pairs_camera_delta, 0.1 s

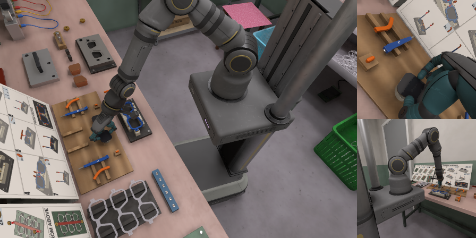R -266 62 843, -8 57 82, -77 48 -42, 22, tips 14 15 91, 14 62 91, 6 37 55. Base. Camera 1580, 9 -57 -82

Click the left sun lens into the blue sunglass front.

position x=+32 y=-35 z=-19 rotation rx=-1.8 ry=+2.5 rz=+1.2 grip=-15 thumb thumb_x=+0 thumb_y=+4 thumb_z=-1 index index_x=+1 index_y=-3 index_z=-1 middle middle_x=+0 middle_y=+0 middle_z=+0 | base forward=+0 left=+0 turn_left=+0.0
